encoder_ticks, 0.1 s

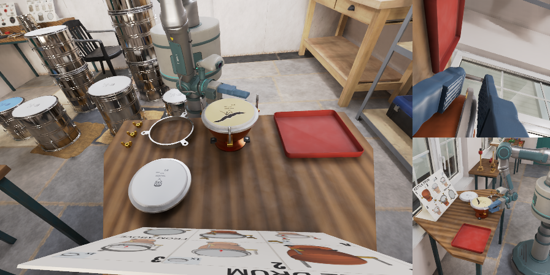R joints -2 77 123 -54 -102 74, 490 215 126, 58 81 0, 0 0 100, 22. Torso joints 255. Base. Camera 1077 107 476, -75 -5 -66, 2 99 -10
2022,2924,3447,1435,888,2890,22,255,0,0,2048

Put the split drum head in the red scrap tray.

2030,2926,3435,1429,895,2895,13,255,0,0,2048
